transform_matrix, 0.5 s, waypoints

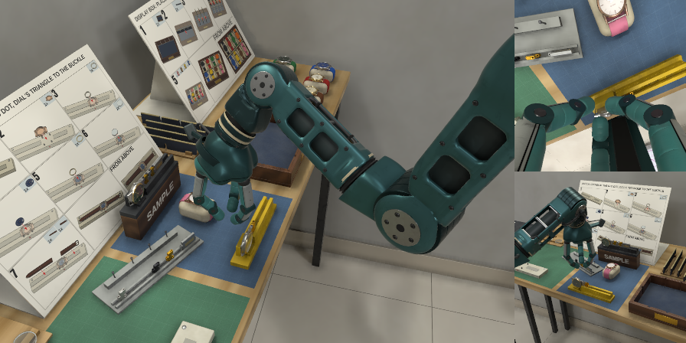R 465 -63 94, 0 0 -100, -78 -62 0, 15, tips 0 -16 153, 13 8 152, -14 8 153. Base. Camera 166 464 665, 33 -71 -63, -91 -43 0
matrix: 0.625 -0.781 0.001 0.465 -0.781 -0.625 -0.001 -0.063 0.001 0.000 -1.000 0.094; gripper: 0.015; thumb: 0.000 -0.016 0.153; index: 0.013 0.008 0.152; middle: -0.014 0.008 0.153
base: 0.000 0.000 0.000

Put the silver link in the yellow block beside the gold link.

matrix: 0.468 -0.883 0.002 0.564 -0.883 -0.468 0.001 0.100 0.000 -0.002 -1.000 0.064
